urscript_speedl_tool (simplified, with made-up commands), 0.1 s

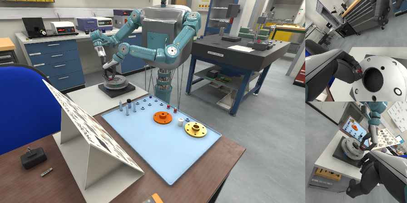R -354 400 1126, 1 100 0, 39 0 -92, 30, tips 16 16 107, 16 78 108, 6 44 74. L -266 420 940, 0 100 0, 99 0 17, 7, tips 16 -36 124, 23 -59 125, 6 -57 125. Base. Camera 514, 2 53 85, 100 -3 0

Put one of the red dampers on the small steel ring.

right: speedl(in_tool([0.000, 0.000, 0.000, 0.00, 0.00, 0.00]), a=5)
right: rq_move(176)
right: set_thumb([0.000, 0.000, 0.000])
right: set_index([0.000, 0.000, 0.000])
right: set_middle([0.000, 0.000, 0.000])
left: speedl(in_tool([0.000, 0.000, 0.000, 0.00, 0.00, 0.00]), a=5)
left: rq_move(255)
left: set_thumb([0.000, 0.059, 0.021])
left: set_index([0.007, -0.042, 0.012])
left: set_middle([0.001, -0.030, 0.020])
set_base([0.000, 0.000, 0.00])
